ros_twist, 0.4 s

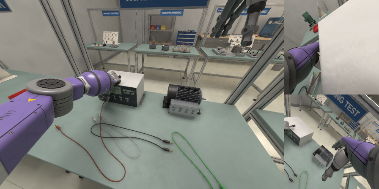R 441 -198 487, 0 0 -100, 100 0 0, 96, tips 15 -12 123, 21 106 124, 4 106 125, -13 107 122. L 655 292 60, 6 0 -100, -16 -99 -1, 6, tips 14 -37 124, 23 -58 126, 5 -57 125, -10 -43 56. Base. Camera 152 5 521, 78 4 -63, 5 -100 0

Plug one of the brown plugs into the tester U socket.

right_twist: {linear: {x: 0.000, y: 0.000, z: 0.000}, angular: {x: 0.00, y: 0.00, z: 0.00}}
right_gripper: {position: 0.096}
right_thumb: {thumb_x: 0.000, thumb_y: 0.000, thumb_z: 0.000}
right_index: {index_x: 0.000, index_y: 0.000, index_z: 0.000}
right_middle: {middle_x: 0.000, middle_y: 0.000, middle_z: 0.000}
right_ring: {ring_x: 0.000, ring_y: 0.000, ring_z: 0.000}
left_twist: {linear: {x: 0.015, y: -0.006, z: 0.001}, angular: {x: 0.00, y: 0.00, z: 0.00}}
left_gripper: {position: 0.000}
left_thumb: {thumb_x: 0.001, thumb_y: -0.007, thumb_z: -0.002}
left_index: {index_x: -0.001, index_y: 0.004, index_z: -0.003}
left_middle: {middle_x: 0.000, middle_y: 0.005, middle_z: 0.000}
left_ring: {ring_x: 0.000, ring_y: 0.000, ring_z: 0.000}
cmd_vel: {linear: {x: 0.000, y: 0.000}, angular: {z: 0.000}}
